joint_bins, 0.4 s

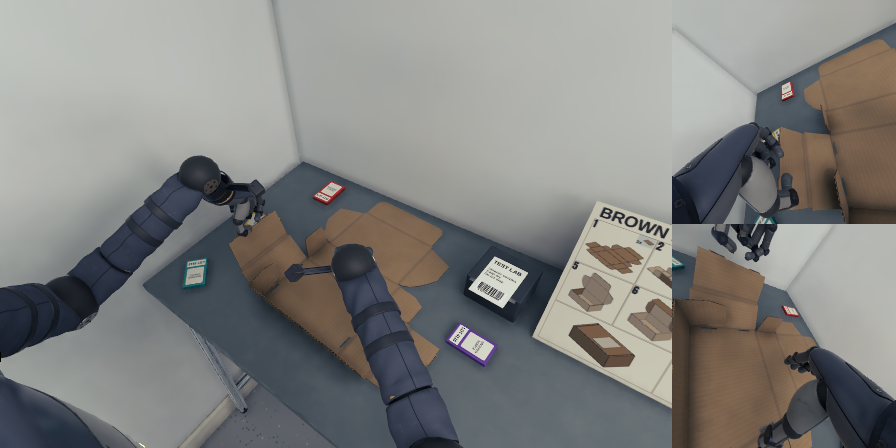R joints 36 11 -48 86 22 -65 17, 581 13 946, 5 2 -100, 86 52 5, 96, tips 16 -12 123, 21 106 124, 4 106 126, -13 107 122, -28 104 102. L joints 33 28 -23 94 22 -88 32, 598 259 1003, -12 -3 -99, -98 -18 12, 13, tips 17 -26 106, 17 -67 108, 7 -43 75, -10 -40 66, -22 -39 59. Torso joints 836. Base. Camera 112 -276 1655, 61 39 -69, 47 -88 -9

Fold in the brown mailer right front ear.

115 141 132 169 118 108 145 255 128 128 128 128 128 128 128 128 128 128 128 128 128 128 128 132 130 122 122 159 148 77 36 128 128 128 128 128 128 128 128 128 128 128 128 128 128 128 128 128 128 128
